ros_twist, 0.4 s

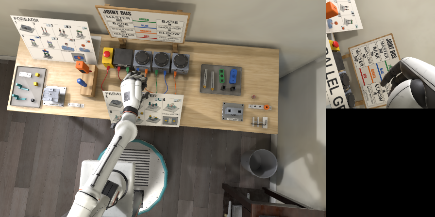R 588 -148 1129, 50 -42 -76, 85 41 33, 60, tips 21 11 177, 21 122 178, 9 62 105, -14 57 94, -30 55 85. Base. Camera 322 -262 2205, 14 1 -99, 5 -100 0

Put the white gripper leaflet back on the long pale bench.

twist: {linear: {x: -0.035, y: 0.002, z: -0.008}, angular: {x: 0.23, y: 0.01, z: 0.55}}
gripper: {position: 0.060}
thumb: {thumb_x: 0.000, thumb_y: 0.000, thumb_z: 0.000}
index: {index_x: 0.000, index_y: 0.000, index_z: 0.000}
middle: {middle_x: 0.000, middle_y: 0.000, middle_z: 0.000}
ring: {ring_x: 0.000, ring_y: 0.000, ring_z: 0.000}
little: {little_x: 0.000, little_y: 0.000, little_z: 0.000}
cmd_vel: {linear: {x: 0.000, y: 0.000}, angular: {z: 0.000}}
